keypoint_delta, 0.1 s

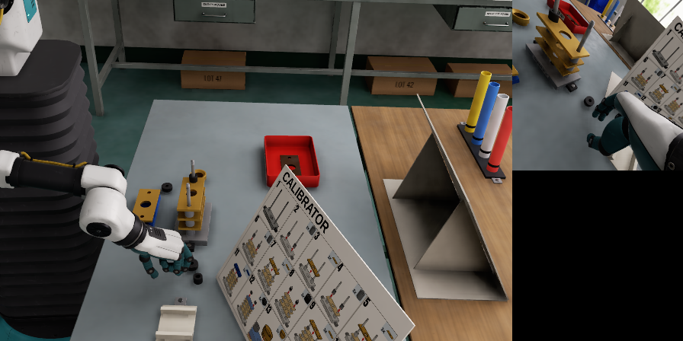R -166 841 805, 0 100 1, 94 0 35, 32, tips 15 24 124, 23 71 125, 6 72 125, -10 40 65, -21 39 59. Base. Camera 1683, 2 58 81, 100 -3 0

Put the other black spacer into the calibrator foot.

R524494502502499507496499495t500501500i500498500m501500500r500500501l500500501
